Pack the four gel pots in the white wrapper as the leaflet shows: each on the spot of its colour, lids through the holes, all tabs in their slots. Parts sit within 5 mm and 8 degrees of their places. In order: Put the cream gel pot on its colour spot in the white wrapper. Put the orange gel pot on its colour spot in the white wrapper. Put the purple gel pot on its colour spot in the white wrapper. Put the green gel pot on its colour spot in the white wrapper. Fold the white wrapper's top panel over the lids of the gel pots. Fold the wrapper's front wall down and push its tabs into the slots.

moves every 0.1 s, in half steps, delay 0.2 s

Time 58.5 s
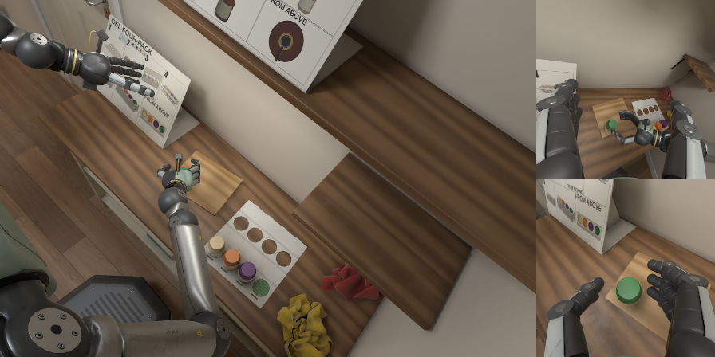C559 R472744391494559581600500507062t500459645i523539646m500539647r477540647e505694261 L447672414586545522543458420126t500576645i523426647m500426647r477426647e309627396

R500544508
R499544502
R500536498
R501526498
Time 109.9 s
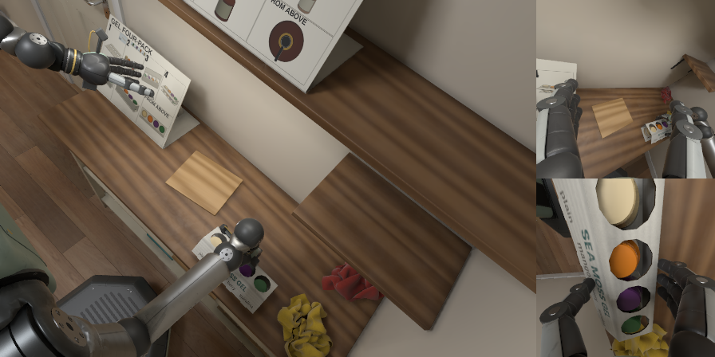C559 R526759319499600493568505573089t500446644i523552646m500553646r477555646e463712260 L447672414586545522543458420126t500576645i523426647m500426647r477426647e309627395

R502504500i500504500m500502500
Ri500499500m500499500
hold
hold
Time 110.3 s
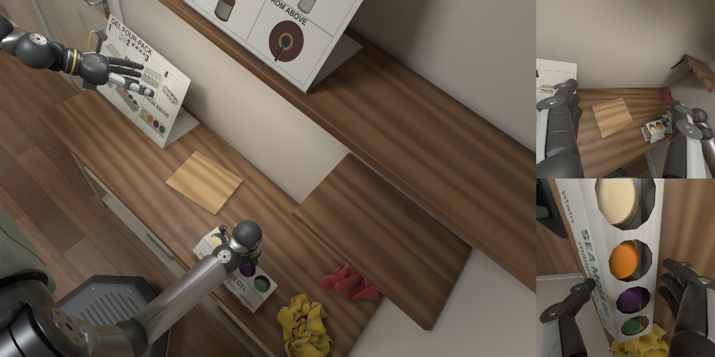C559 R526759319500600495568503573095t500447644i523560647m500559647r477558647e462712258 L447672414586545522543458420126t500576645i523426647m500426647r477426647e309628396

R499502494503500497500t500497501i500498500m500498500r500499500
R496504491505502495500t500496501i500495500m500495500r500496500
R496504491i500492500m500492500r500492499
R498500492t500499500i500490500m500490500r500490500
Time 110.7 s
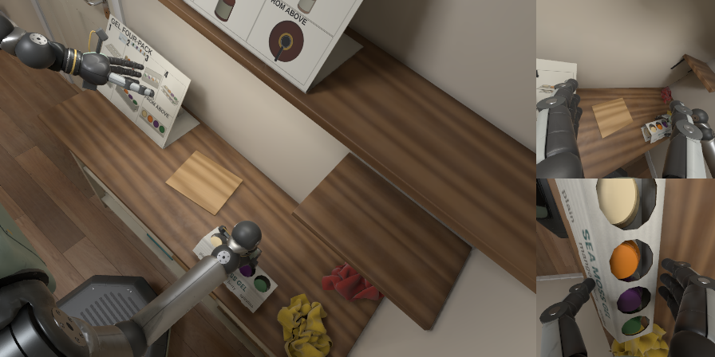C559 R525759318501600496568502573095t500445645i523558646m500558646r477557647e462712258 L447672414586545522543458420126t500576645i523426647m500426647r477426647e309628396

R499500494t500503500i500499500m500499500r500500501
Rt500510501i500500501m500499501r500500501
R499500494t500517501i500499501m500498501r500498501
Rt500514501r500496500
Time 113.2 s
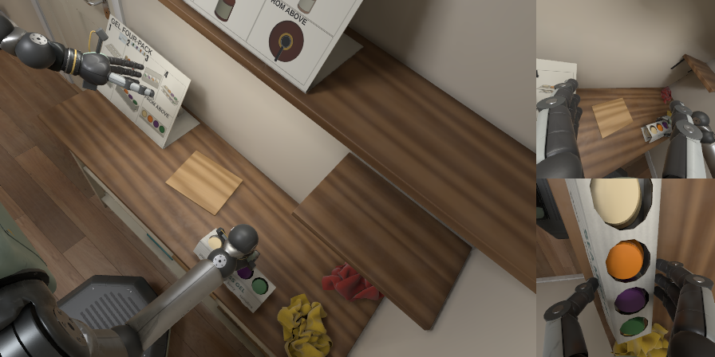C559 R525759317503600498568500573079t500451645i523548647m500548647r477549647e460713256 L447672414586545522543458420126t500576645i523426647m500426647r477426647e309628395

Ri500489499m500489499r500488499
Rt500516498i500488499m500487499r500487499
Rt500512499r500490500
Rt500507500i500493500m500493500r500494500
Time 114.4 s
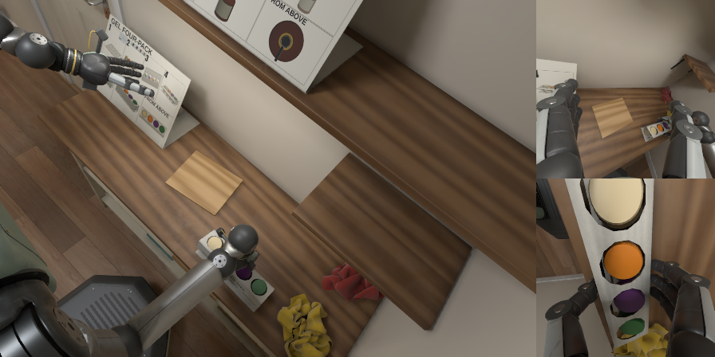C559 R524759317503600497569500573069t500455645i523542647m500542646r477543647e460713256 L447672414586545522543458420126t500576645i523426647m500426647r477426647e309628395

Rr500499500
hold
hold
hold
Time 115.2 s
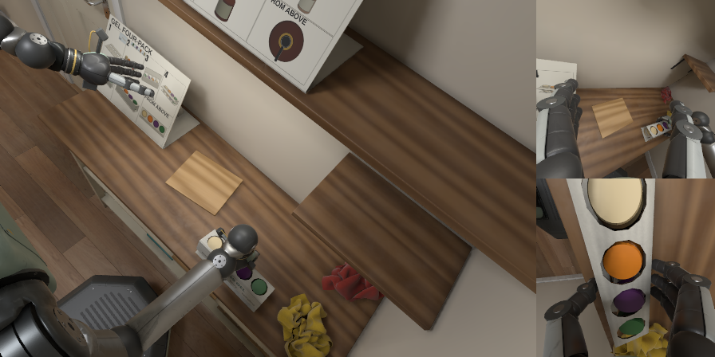C559 R525760318504600498568499573071t500454645i523543647m500543646r477544647e460713255 L447672414586545522543458420126t500576645i523426647m500426647r477426647e309628395

R499506496508500492500
R499508496508500492500
R499508496509500494500
R499506496507500494500r500498500
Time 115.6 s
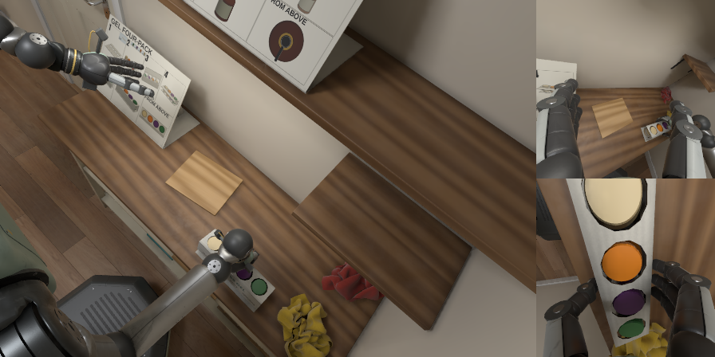C559 R525761318509600504568491573072t500454645i523543647m500544646r477544647e457713252 L447672414586545522543458420126t500576645i523426647m500426647r477426647e309628395

hold
hold
hold
R499502496502500500500
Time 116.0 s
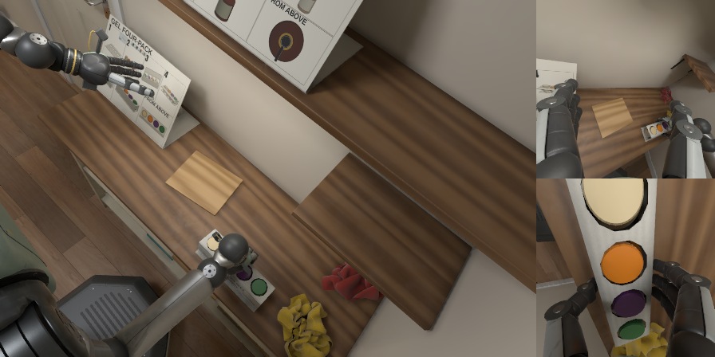C559 R525761318513599508568486572072t500454645i523543647m500544646r477544647e455713249 L447672414586545522543458420126t500576645i523426647m500426647r477426647e309628396

R497504495
R497504495505500497500
R499504494507500494500r500497500
R499504496507500494500t500504500m500497500
R500504498505500495500
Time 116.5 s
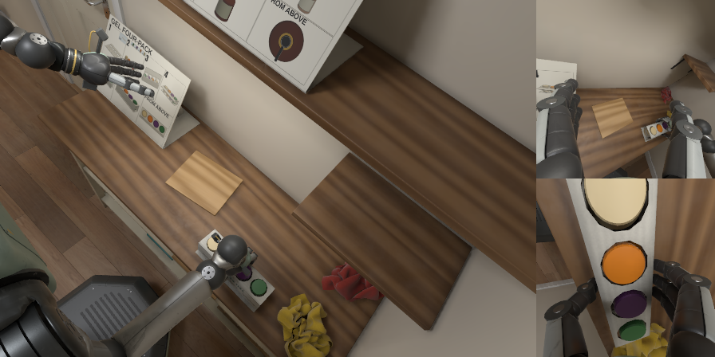C559 R524762317514599510568484572072t500454645i523543647m500544646r477544647e453713248 L447672414586545522543458420126t500576645i523426647m500426647r477426647e309628396

R502502500503500495500
R502502500503500497500
R502502500503500497500t500503500r500498500
R502502500503500497500m500498500
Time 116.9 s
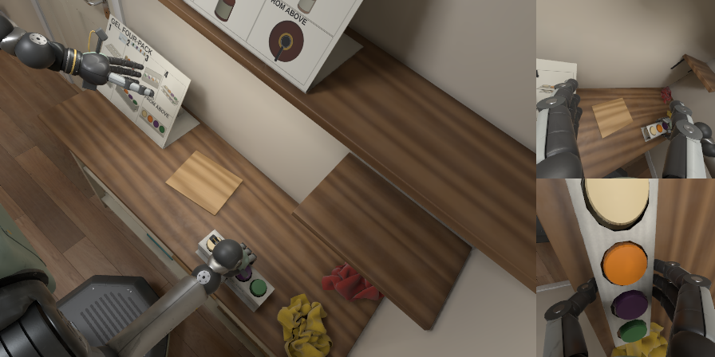C559 R524762317518598513567478571071t500454645i523543647m500544646r477544647e452713245 L447672414586545522543458420126t500576645i523426647m500426647r477426647e309628396

R502502500503500497500
hold
R502502500503500497500i500499500
R504502501
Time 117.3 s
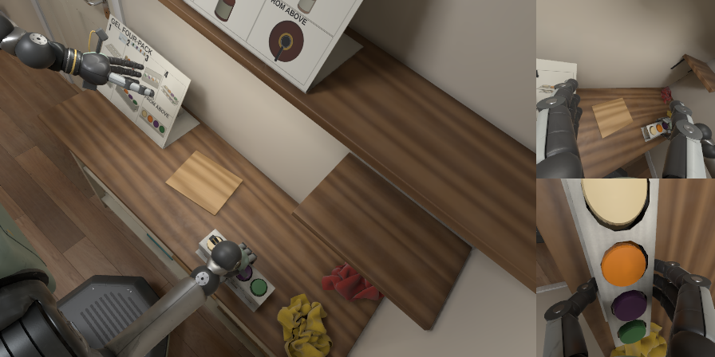C559 R525763318520597515566475571072t500454645i523543647m500543646r477544647e452713244 L447672414586545522543458420126t500576645i523426647m500426647r477426647e309628396

R504502501503500497500
R504502501503500497500i500498500
R504502501503500497500t500505500
Ri500498500
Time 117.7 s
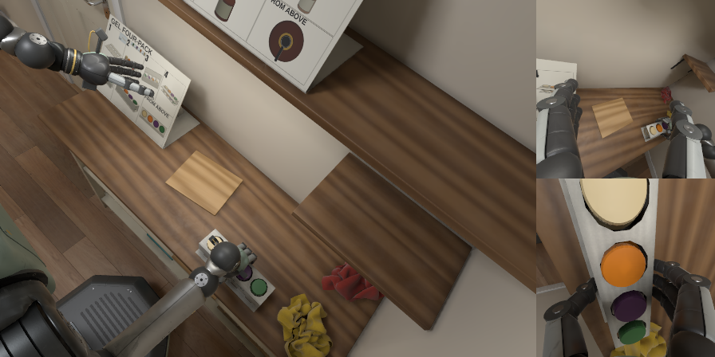C559 R525763318521596517566474570072t500453645i523543647m500543646r477544647e451713243 L447672414586545522543458420126t500576645i523426647m500426647r477426647e309628396

hold
Rt500505500
Rt500507500i500498500r500498500
Rt500513500i500495500m500495500r500495500
R502502501503500497500t500521498i500491499m500491499r500491499
R502502501505500497500t500525497i500489499m500489499r500489499
R502504500507500494500
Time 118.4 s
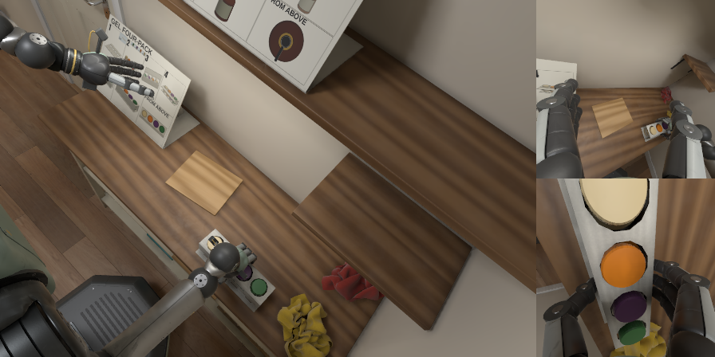C559 R525763318522596517566473570071t500453645i523542647m500543647r477543647e451713243 L447672414586545522543458420126t500576645i523426647m500426647r477426647e309628396

R502504500
R502504500505500497500t500523497
hold
hold
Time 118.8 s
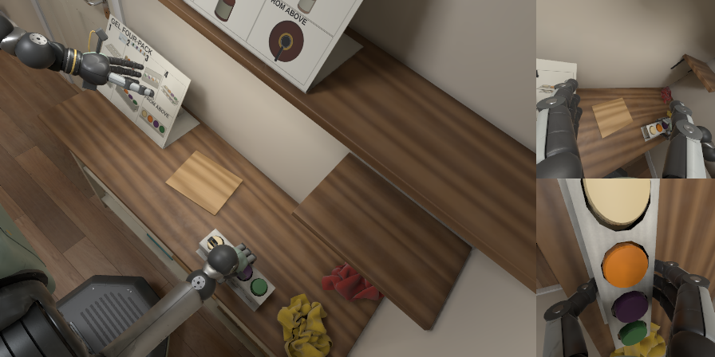C559 R525763318524595519565470570070t500455645i523541647m500542646r477542647e450713241 L447672414586545522543458420126t500576645i523426647m500426647r477426647e309628396

Rt500517498i500492499m500492499r500492499
R502504500t500506500i500497500m500497500r500497500
R501502498501500498500t500499500i500501500m500501500r500501500
hold
R500502498502500500500t500499500i500501500m500501500r500501500
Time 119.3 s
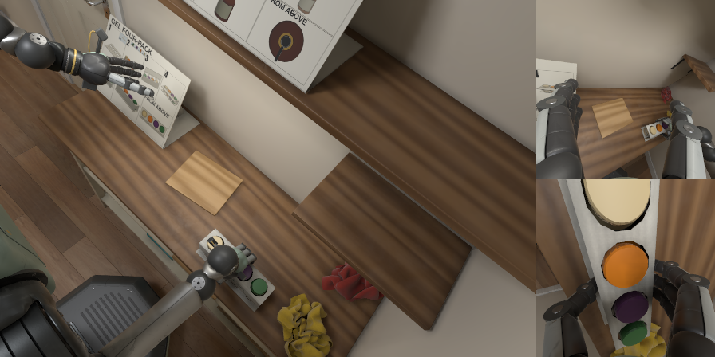C559 R525764318524595520565469570071t500454644i523542647m500542646r477543647e450713242 L447672414586545522543458420126t500576645i523426647m500426647r477426647e309628396

R499498496i500501500m500501500r500501500
R499488496500500500500t500498500i500503500m500503500r500503500
R499476496t500494500i500508500m500507500r500507500
R500458498t500491501i500511500m500511500r500510500
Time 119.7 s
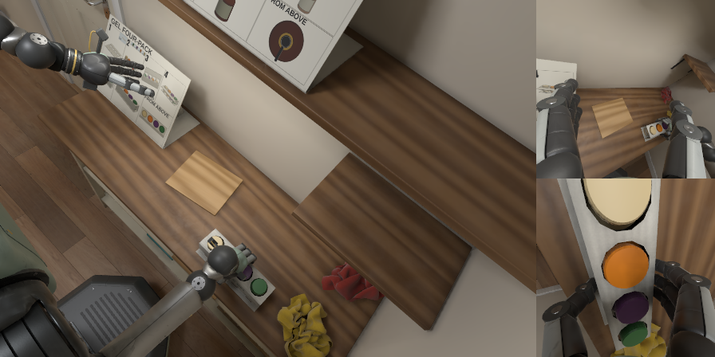C559 R525764318524595520565469570074t500452644i523544647m500544647r477545647e449713241 L447672414586545522543458420126t500576645i523426647m500426647r477426647e309628396

R499446496503502497500i500508500m500508500r500507500
R496436491508502490500t500496500m500504500
R490432482512502483500
R484432477517502475500
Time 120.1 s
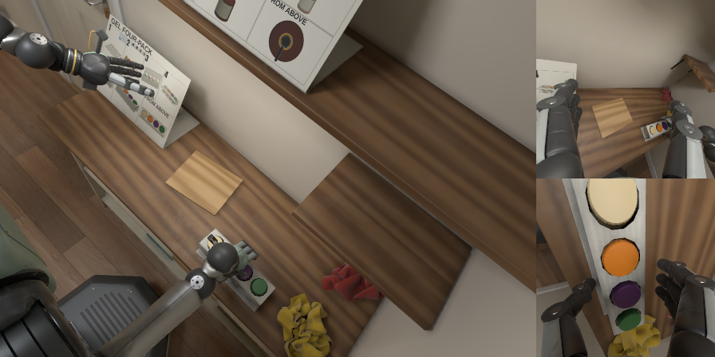C559 R525756318524595520565468569091t500445645i523553647m500554647r477553647e449713242 L447672414586545522543458420126t500576645i523426647m500426647r477426647e309628396

R484434477520504473500
R487444480519502475500
R490458486514502482500
R494478491508500490500
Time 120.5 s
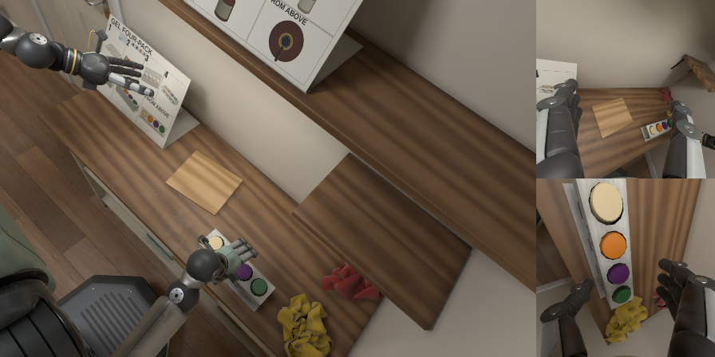C559 R522740315540586530559450563092t500444645i523554647m500554647r477554647e452709222 L447672414586545522543457420126t500576645i523426647m500426647r477426647e309628396

R497492497
R496498499500500500500
hold
hold
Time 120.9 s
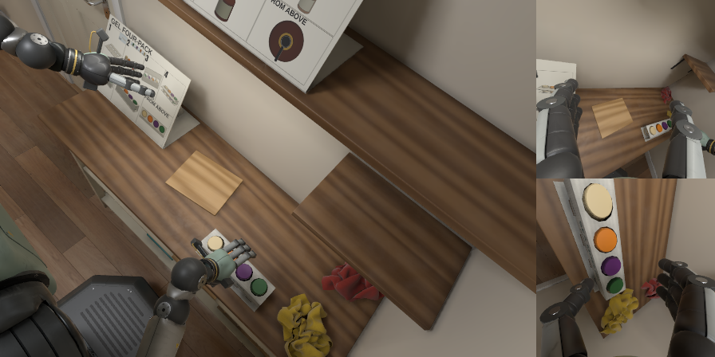C559 R521735313548580536555441559092t500444645i523554647m500554647r477554647e469700206 L447672414586545522543458420126t500576645i523426647m500426647r477426647e309628396

hold
R501500498
hold
hold
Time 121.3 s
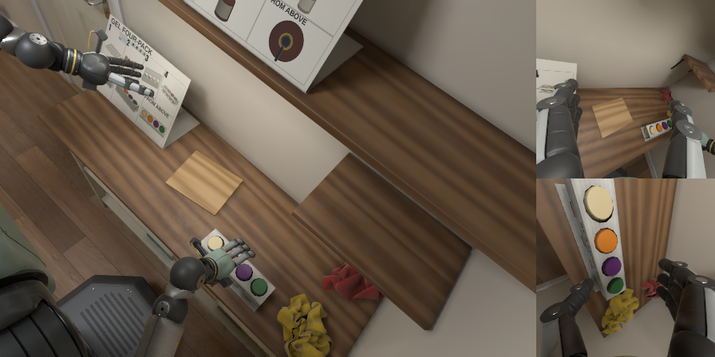C559 R520735313548580536555441559092t500444645i523554647m500554647r477554647e469700206 L447672414586545522543458420126t500576645i523426647m500426647r477426647e309628396

hold
hold
hold
hold
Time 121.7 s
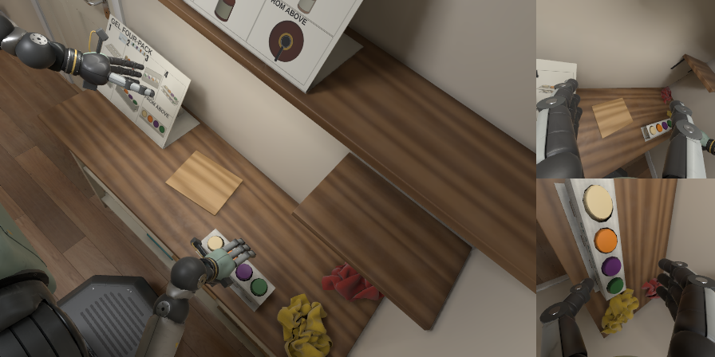C559 R520735313548580535555441559092t500444645i523554647m500554647r477554647e469701206 L447672414586545522543458420126t500576645i523426647m500426647r477426647e309628396

hold
hold
hold
hold
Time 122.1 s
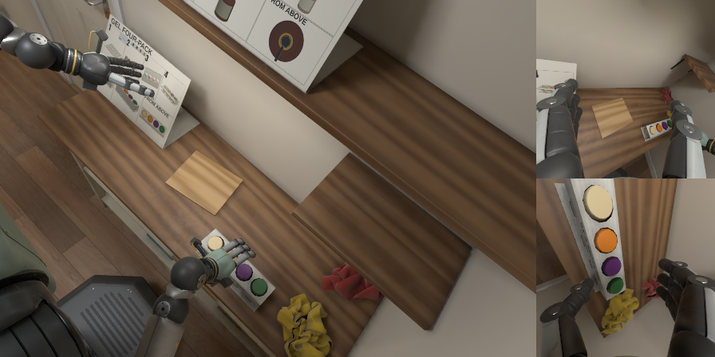C559 R520735313548580536555441559092t500444645i523554647m500554647r477554647e469701206 L447672414586545522543458420126t500576645i523426647m500426647r477426647e309628396

done
